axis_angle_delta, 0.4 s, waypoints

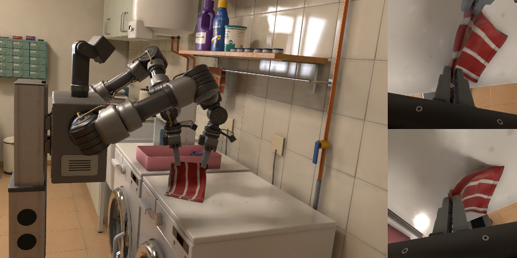R 530 -74 964, -15 6 -99, -28 -96 -1, 4. L 430 -41 965, 20 -7 -98, -28 -96 1, 7. Base. Camera -46 -1429 1375, 35 92 -18, 94 -34 8

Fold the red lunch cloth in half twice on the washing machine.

right position: 0.1 3.1 0.8; rotation: 0.00 0.01 1.00 7.8; gripper: 0.0
left position: -0.1 2.2 0.8; rotation: 0.07 0.06 1.00 8.0; gripper: 0.7
base: 0.0 0.0 0.0
